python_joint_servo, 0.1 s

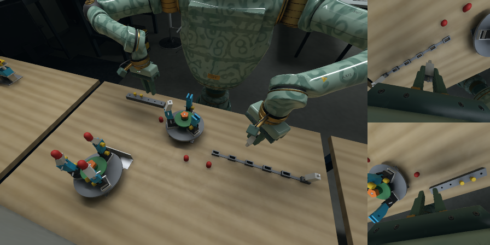R joints 81 63 -84 132 -129 97 -130, 358 -224 134, 3 13 -99, -20 -97 -13, 21. L joints 103 45 -106 103 123 -91 41, 464 211 146, -4 -6 -100, -67 -74 7, 19. Torso joints 364. Base. Camera 825 109 615, -58 -23 -79, -35 94 -2
right.servo_j([1.406, 1.103, -1.473, 2.296, -2.251, 1.700, -2.266])
right.gripper.move(0.021)
left.servo_j([1.792, 0.785, -1.858, 1.799, 2.149, -1.590, 0.717])
left.gripper.move(0.019)
torso.move(0.364)
base.move(0.000, 0.000, 0.000)

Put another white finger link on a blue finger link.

right.servo_j([1.332, 1.180, -1.433, 2.128, -1.993, 1.730, -2.234])
left.servo_j([1.885, 0.720, -1.922, 1.837, 2.186, -1.480, 1.168])
left.gripper.move(0.000)
torso.move(0.363)
